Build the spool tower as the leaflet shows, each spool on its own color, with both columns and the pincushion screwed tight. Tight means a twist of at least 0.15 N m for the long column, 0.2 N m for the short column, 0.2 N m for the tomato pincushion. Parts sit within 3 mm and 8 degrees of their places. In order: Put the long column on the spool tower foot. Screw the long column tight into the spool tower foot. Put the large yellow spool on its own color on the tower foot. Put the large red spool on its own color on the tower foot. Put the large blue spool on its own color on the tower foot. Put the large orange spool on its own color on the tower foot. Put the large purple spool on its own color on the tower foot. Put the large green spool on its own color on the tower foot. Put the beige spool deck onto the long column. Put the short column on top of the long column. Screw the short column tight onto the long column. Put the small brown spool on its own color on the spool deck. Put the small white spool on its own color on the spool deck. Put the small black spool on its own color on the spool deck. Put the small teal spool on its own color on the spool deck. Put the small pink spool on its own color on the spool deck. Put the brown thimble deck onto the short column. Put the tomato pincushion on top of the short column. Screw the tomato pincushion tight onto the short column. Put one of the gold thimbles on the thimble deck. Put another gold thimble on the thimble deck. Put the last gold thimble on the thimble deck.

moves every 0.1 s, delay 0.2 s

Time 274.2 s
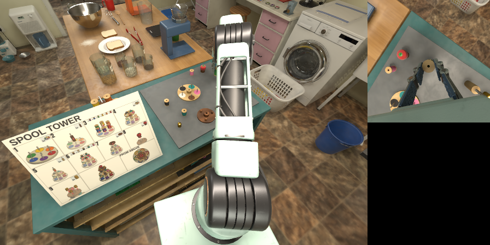C554 R546654457504596529599499487033e529559354 E482554

hold
hold
R488497494500499500500e489491496
R475495488
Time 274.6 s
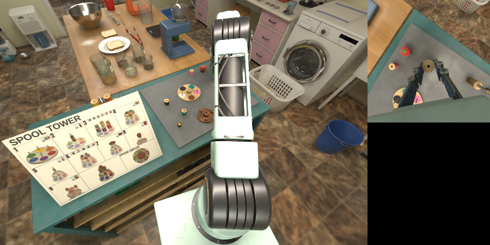C554 R543653456505596529599499487033e528557354 E482554

R463491483500499499500
R455491480500498500500
R452491478500497500500
R453492478499497500500
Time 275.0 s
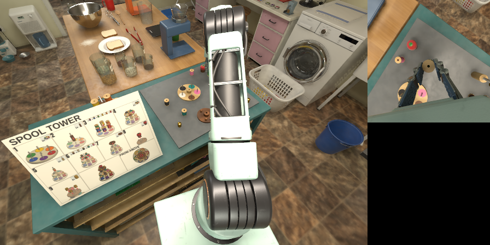C554 R531650450504595530599499489033e518546348 E482554

R454492478499496500500
R455491477499496500500
R454491476499496500500
R454492477499496500500
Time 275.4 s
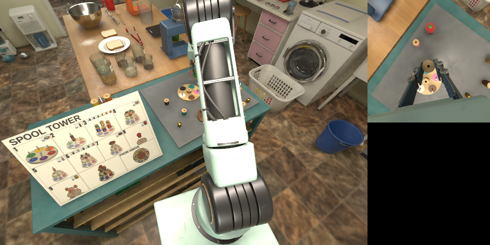C554 R511646439503595530600499495033e508536340 E482554

R454493478499496500500
R454492479500496500500
R453491479500496501500
R453492479499496500500
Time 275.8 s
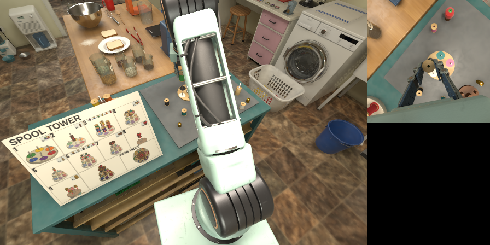C554 R493643430501595530600499500033e501532335 E482554

R454492479499496500500
R452492478500496500500
R452491477500496501500
R453491477499496500500
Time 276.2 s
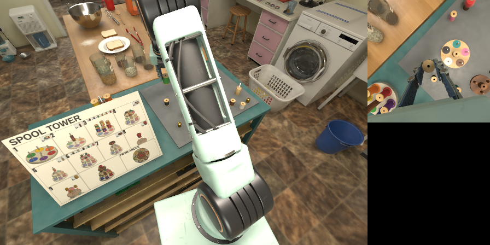C554 R470639419499595530600499507033e490527325 E482554

R453491478499496500500
R452491478500496500500
R452491477500495501500
R453490479500496501500
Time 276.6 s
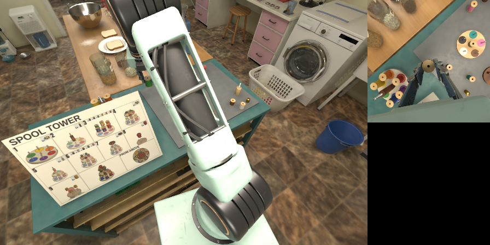C554 R452636410498596529599499512033e484526319 E482554

R453490479500496500500
R452491478500496500500
R454493478500496500500
R455493479500496500500
